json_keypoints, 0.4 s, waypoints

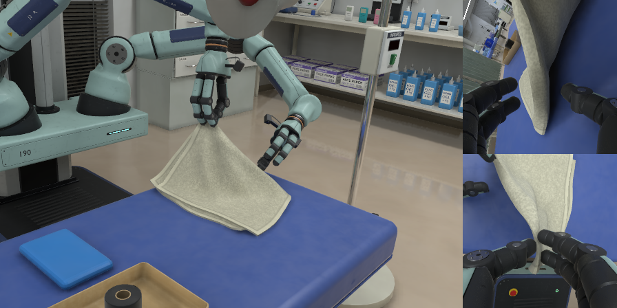R 561 156 197, 17 -23 -96, 10 -96 25, 1, tips 0 -15 175, 15 6 178, -15 11 176. L 677 270 75, 19 -91 -37, -64 17 -75, 59, tips 0 41 177, 15 -40 178, -15 -40 178. Camera 1395 -732 569, -60 71 -36, 74 66 7
{"right": {"points": [540.0, 183.5, 312.0, 559.8, 166.0, 194.5, 561.8, 146.0, 199.6], "thumb": [0.0, -15.0, 175.0], "index": [15.2, 5.8, 178.5], "middle": [-15.2, 10.6, 176.3]}, "left": {"points": [654.3, 378.8, 119.8, 652.1, 276.5, 45.8, 702.9, 263.2, 104.8], "thumb": [0.0, 41.4, 176.6], "index": [15.2, -40.4, 177.7], "middle": [-15.2, -39.9, 177.8]}}

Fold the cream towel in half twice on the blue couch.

{"right": {"points": [539.8, 183.6, 312.2, 559.7, 165.7, 194.8, 561.7, 146.5, 199.7], "thumb": [0.0, 8.6, 162.8], "index": [15.2, -17.0, 166.5], "middle": [-15.2, -5.6, 168.6]}, "left": {"points": [611.7, 374.6, 97.7, 631.8, 263.7, 40.4, 681.9, 269.6, 102.0], "thumb": [0.0, 41.8, 176.6], "index": [15.2, -40.8, 177.8], "middle": [-15.2, -40.4, 177.9]}}
